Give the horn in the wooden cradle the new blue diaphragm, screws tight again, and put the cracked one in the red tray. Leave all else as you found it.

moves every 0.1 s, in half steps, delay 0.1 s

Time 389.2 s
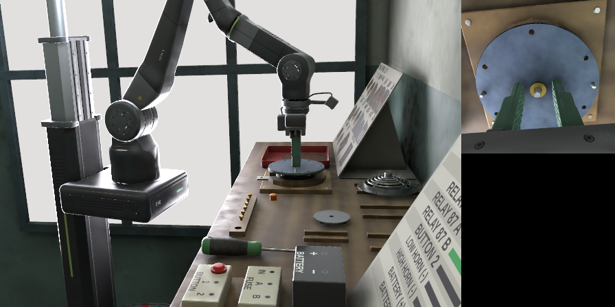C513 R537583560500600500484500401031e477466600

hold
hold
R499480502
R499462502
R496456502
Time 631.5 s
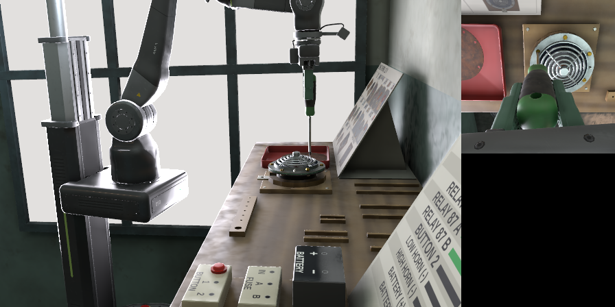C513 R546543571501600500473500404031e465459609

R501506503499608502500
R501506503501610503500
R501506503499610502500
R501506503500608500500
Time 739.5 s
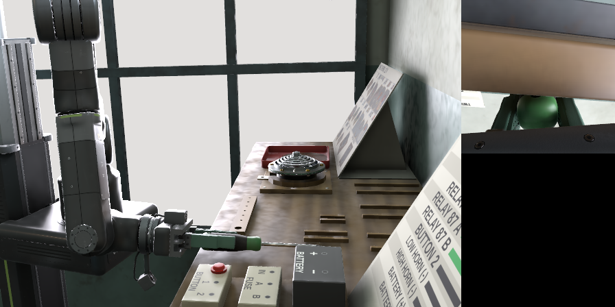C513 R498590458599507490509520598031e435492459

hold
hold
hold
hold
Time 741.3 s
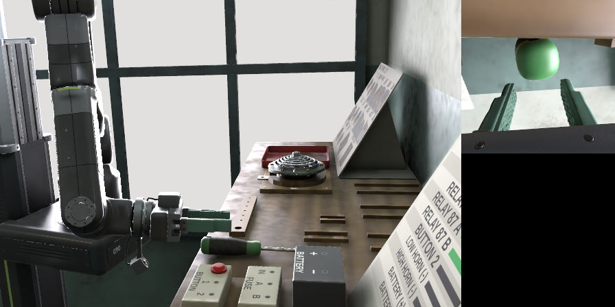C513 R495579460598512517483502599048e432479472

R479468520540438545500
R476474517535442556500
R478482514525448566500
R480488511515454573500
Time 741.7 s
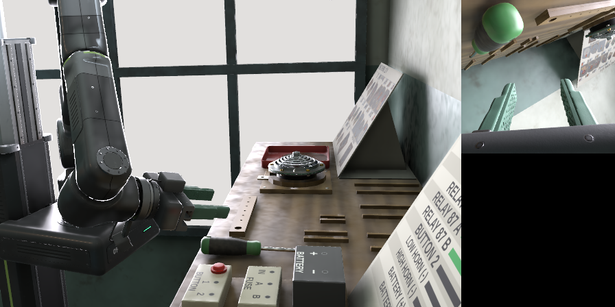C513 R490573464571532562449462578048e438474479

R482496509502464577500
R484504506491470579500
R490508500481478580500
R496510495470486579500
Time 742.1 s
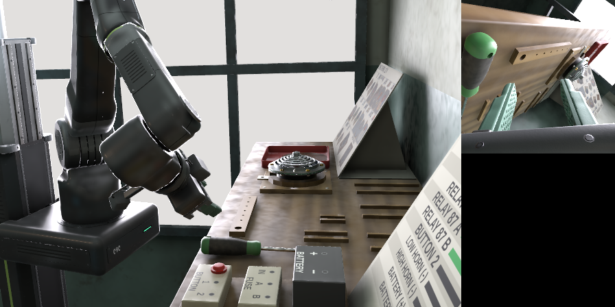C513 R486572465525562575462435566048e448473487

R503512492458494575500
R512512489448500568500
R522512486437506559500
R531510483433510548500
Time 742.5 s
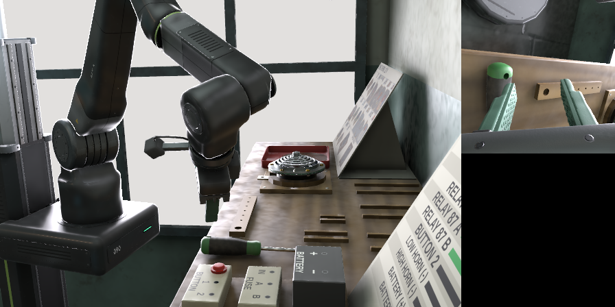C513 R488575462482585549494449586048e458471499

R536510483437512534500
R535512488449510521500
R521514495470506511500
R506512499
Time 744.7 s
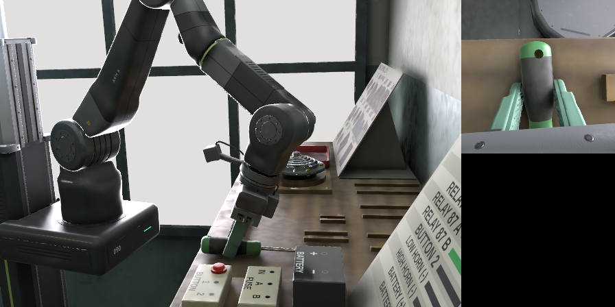C513 R495593458464592512511491599033e471477502

R499440502501494498500
R517444497506468487500
R539464493513442477500
R561474489514428476500
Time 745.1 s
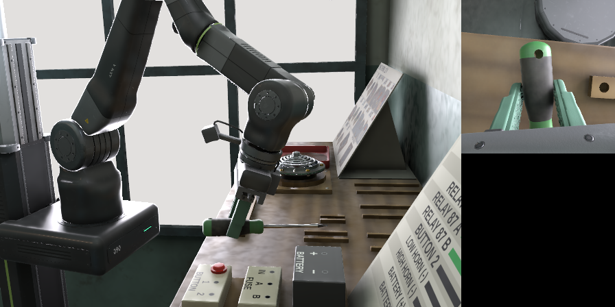C513 R499583457469595509487486598033e466472506

R575476486514424476500
R582480484512424476500
R583484482507424476500
R581486481504424476500
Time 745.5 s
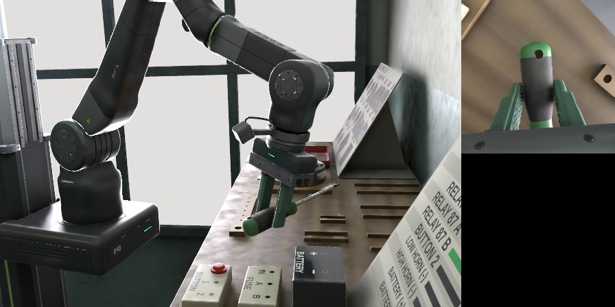C513 R517578453483598503432486572033e469474507

R579488481502422480500
R575488484499422480500
R571490486496422481500
R565494484493420483500
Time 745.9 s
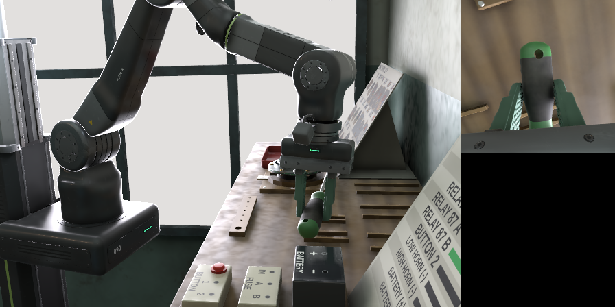C513 R535576450498600498402498520033e473477506

R561500482491420484500
R561504474489422485500
R563506466486422485500
R563508461482422487500
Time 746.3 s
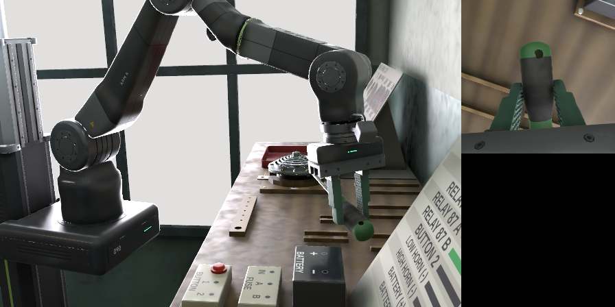C513 R549577444512599492409508460033e478481504

R562514460479424488500
R561518457476424488500
R558518458472424491500
R551520462470426491500
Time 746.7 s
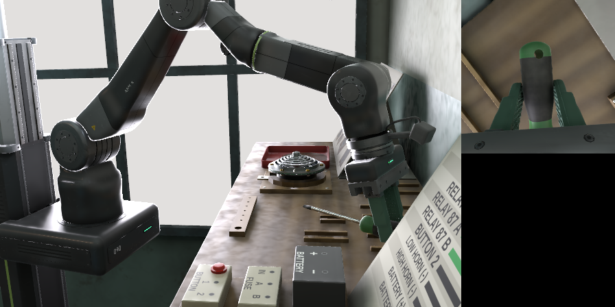C513 R563581434526595486448502415033e484489499

R543524469471434492500
R531534480482460495500
R522540489
R513534495
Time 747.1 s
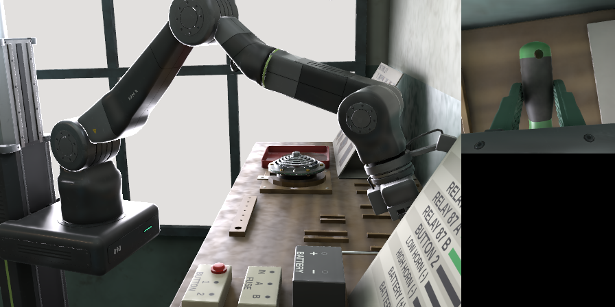C513 R571589429535592483477491403033e488496496

R508522498500500500515
R503510499
hold
hold
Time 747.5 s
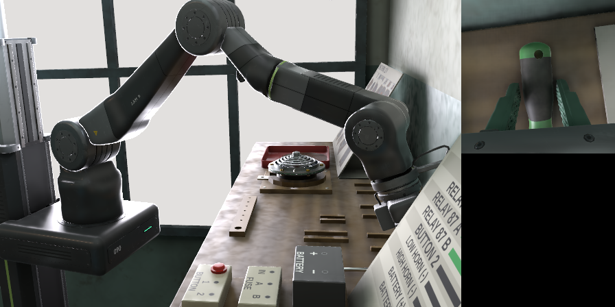C513 R572592429535592483477491403048e490498495

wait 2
R492478504
R488460506
R482450509
R476450513
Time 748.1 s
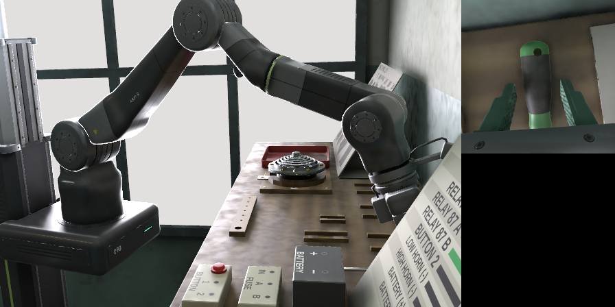C513 R571587430535592483477491403048e486494497

R465442522
R454436534500500500532
R445432547
R441434554
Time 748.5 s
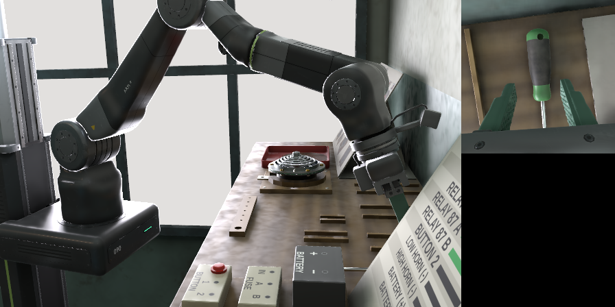C513 R562574435536592483477491403048e476480503

R440440558
R440448558
R449460550
R462474537
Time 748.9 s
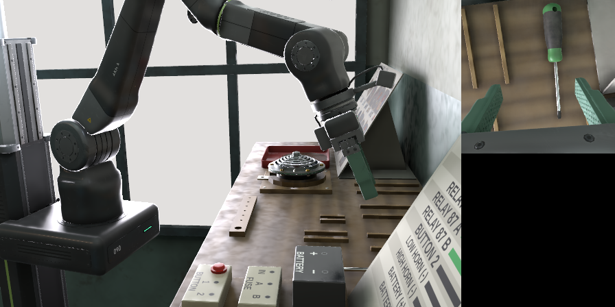C513 R549562447536592483477491403080e463468513

R481488521
hold
hold
hold
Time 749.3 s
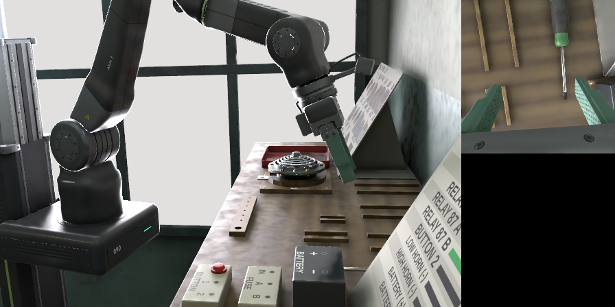C513 R546560451535592483477491403080e461466515

hold
hold
hold
R497498501
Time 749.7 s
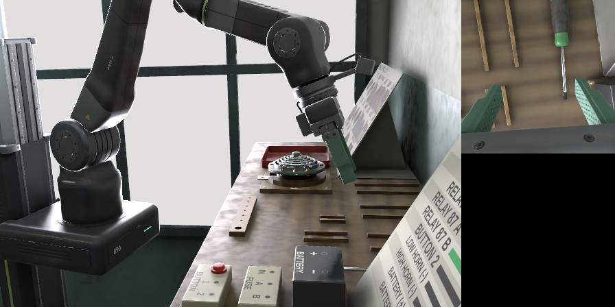C513 R546560451535592483477491403080e461466515

hold
hold
hold
hold
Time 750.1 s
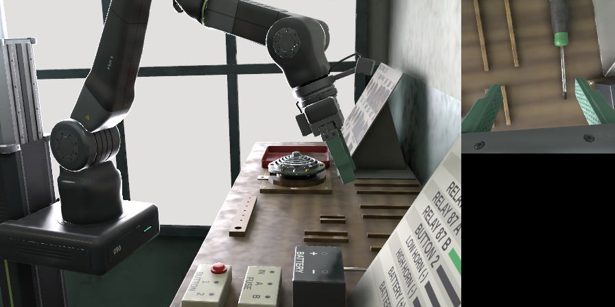C513 R546560451535592483477491403080e461466515

done
